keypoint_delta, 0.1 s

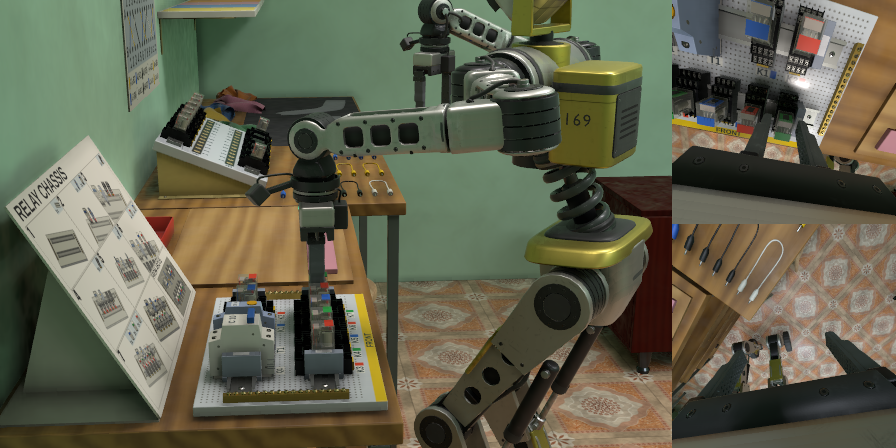R 217 311 2017, 0 100 0, 56 0 83, 110. L -32 440 1228, 0 100 0, -6 0 100, 34. Base. Camera 515, 0 28 96, 100 1 0

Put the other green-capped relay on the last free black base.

R500500500 L501499500500500504500500495 B500500500
